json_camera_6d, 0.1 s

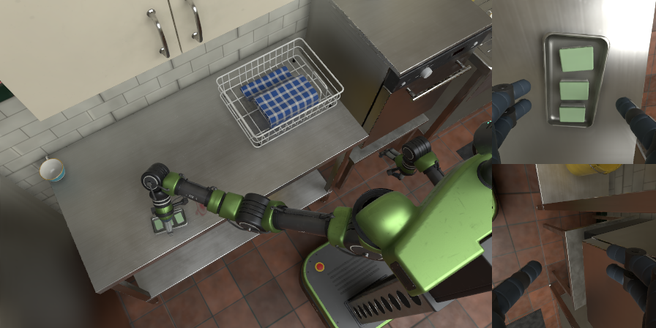R 588 -1 1660, -23 -4 97, -45 -88 -14, 70, tips 0 -44 145, 12 43 147, -12 43 147. L -287 201 1469, -7 43 90, 29 87 -40, 92, tips 0 55 146, 12 -54 147, -12 -54 146. Camera 2360, -3 -41 -91
{"right": {"position": [0.588, -0.001, 1.660], "rotation": [-0.860, 0.475, -0.188, -0.455, -0.879, -0.143], "gripper": 0.070, "thumb": [0.000, -0.044, 0.145], "index": [0.012, 0.043, 0.147], "middle": [-0.012, 0.043, 0.147]}, "left": {"position": [-0.287, 0.201, 1.469], "rotation": [0.954, -0.230, 0.190, 0.289, 0.872, -0.396], "gripper": 0.092, "thumb": [0.000, 0.055, 0.146], "index": [0.012, -0.054, 0.147], "middle": [-0.012, -0.054, 0.146]}}

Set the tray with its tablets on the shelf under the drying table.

{"right": {"position": [0.588, -0.001, 1.660], "rotation": [-0.860, 0.475, -0.188, -0.455, -0.879, -0.143], "gripper": 0.070, "thumb": [0.000, -0.044, 0.145], "index": [0.012, 0.043, 0.147], "middle": [-0.012, 0.043, 0.147]}, "left": {"position": [-0.287, 0.201, 1.469], "rotation": [0.955, -0.229, 0.190, 0.288, 0.872, -0.396], "gripper": 0.092, "thumb": [0.000, 0.055, 0.146], "index": [0.012, -0.054, 0.147], "middle": [-0.012, -0.054, 0.147]}}
